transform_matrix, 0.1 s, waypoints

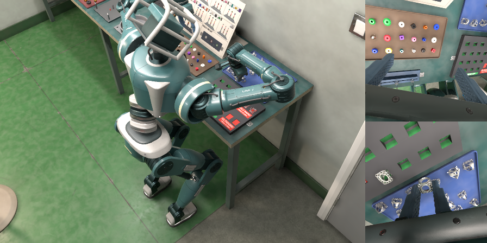R 387 -89 83, 24 12 -96, 20 96 17, 22. L 360 243 197, -1 -33 -94, -10 -94 33, 110. Base. Camera -522 -972 1343, 34 52 -78, 79 -61 -7
right matrix: -0.950 0.202 0.238 0.387 0.235 0.964 0.121 -0.089 -0.205 0.171 -0.964 0.083; gripper: 0.022
left matrix: 0.995 -0.100 -0.010 0.360 -0.098 -0.938 -0.334 0.243 0.024 0.333 -0.943 0.197; gripper: 0.110
base: 0.000 0.000 0.000

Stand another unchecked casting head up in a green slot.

right matrix: -0.908 0.008 0.418 0.356 0.011 1.000 0.003 -0.107 -0.418 0.007 -0.908 0.066; gripper: 0.018
left matrix: 0.995 -0.100 -0.009 0.360 -0.098 -0.938 -0.333 0.243 0.025 0.332 -0.943 0.197
